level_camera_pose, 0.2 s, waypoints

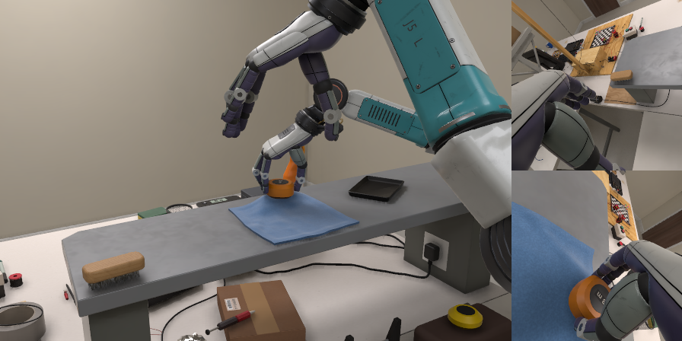R 48 365 1063, -1 100 10, -99 0 -11, 53, tips 15 12 123, 21 79 123, 4 81 123, -13 74 120, -28 75 107. L 30 134 606, 0 100 0, 96 0 -28, 93, tips 15 10 122, 21 -103 119, 4 -105 123, -13 -106 119, -28 -102 98. Camera 409, 0 30 96, 100 1 0
R512591516499600510401500489053t500500500i500500500m500500500r500500500l500500500 L508534402500600500596500472093t500500500i500500500m500500500r500500500l500500500

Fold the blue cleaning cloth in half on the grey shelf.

R518584518499600510401500486038t499516497i499490499m500491498r501497499l500501500 L508533402500600500596500472093
